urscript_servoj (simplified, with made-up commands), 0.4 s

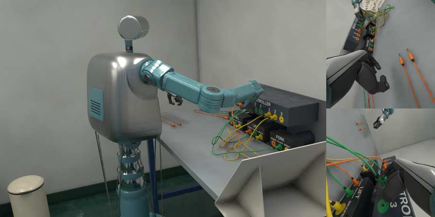R joints 34 70 -30 91 118 -49 -91, 526 -377 164, 51 9 -86, 23 94 24, 4, tips 18 33 107, 18 58 108, 7 46 63. L joints 42 49 -45 120 60 -64 -24, 448 161 112, 24 8 -97, -30 95 0, 13, tips 18 -27 107, 17 -66 108, 7 -44 74. Torso joints 318. Base. Camera -722 -1486 653, 52 81 -26, 83 -56 -7
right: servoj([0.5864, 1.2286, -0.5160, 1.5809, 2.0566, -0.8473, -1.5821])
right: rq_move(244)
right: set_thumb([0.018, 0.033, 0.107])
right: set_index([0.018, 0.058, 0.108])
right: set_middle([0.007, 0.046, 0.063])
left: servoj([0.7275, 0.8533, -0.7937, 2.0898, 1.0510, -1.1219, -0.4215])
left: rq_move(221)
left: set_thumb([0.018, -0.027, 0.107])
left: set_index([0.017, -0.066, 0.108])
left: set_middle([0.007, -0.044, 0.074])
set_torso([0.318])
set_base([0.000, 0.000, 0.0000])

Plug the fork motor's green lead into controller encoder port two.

right: servoj([0.7588, 1.1087, -0.5610, 1.3881, 2.0129, -1.0630, -1.5839])
right: rq_move(255)
right: set_thumb([0.019, 0.043, 0.102])
right: set_index([0.020, 0.047, 0.102])
left: servoj([0.7287, 0.8511, -0.7945, 2.0864, 1.0515, -1.1225, -0.4229])
left: rq_move(223)
left: set_thumb([0.018, -0.027, 0.106])
